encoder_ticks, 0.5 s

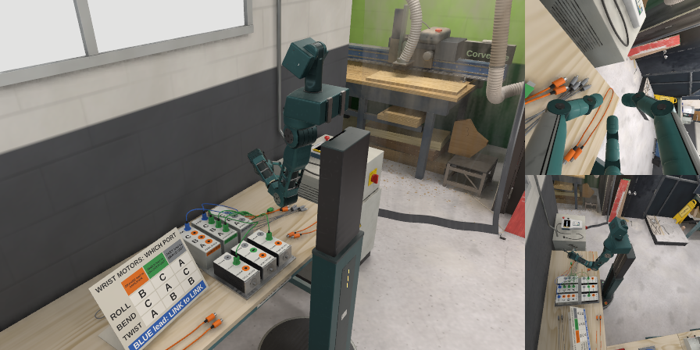R joints 19 10 107 -26 -88 123, 384 -285 244, -35 -75 -57, -83 -3 55, 33, tips 0 -25 153, 21 12 153, -22 12 153. Torso joints 839. Base. Camera -713 1184 1252, 56 -67 -48, -78 -63 -2
2268,2167,3263,1756,1042,3452,33,0,-25,153,21,12,153,-22,12,153,839,0,0,2048

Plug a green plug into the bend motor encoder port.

2335,2202,3230,1778,1071,3603,33,0,-24,153,20,12,153,-21,13,153,839,0,0,2048
